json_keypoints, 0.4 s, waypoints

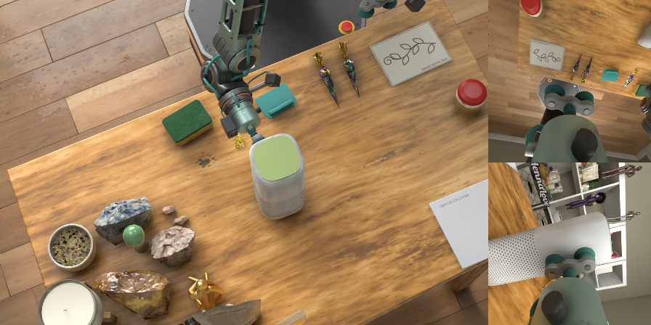R 679 -302 929, 100 6 0, 0 1 100, 40. L 529 2 1035, 0 0 -100, 0 -100 0, 40. Camera 1210 -466 2412, -33 8 -94, 38 92 -6
{"right": {"points": [559.5, -309.3, 928.8, 679.4, -302.4, 899.3, 679.1, -302.1, 959.3]}, "left": {"points": [529.2, 1.9, 1154.6, 529.2, -28.1, 1034.6, 529.2, 31.9, 1034.6]}}

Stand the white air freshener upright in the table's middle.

{"right": {"points": [514.8, -312.6, 938.7, 634.7, -305.7, 909.2, 634.4, -305.4, 969.2]}, "left": {"points": [529.4, 1.9, 1154.5, 529.4, -28.1, 1034.5, 529.4, 31.9, 1034.5]}}
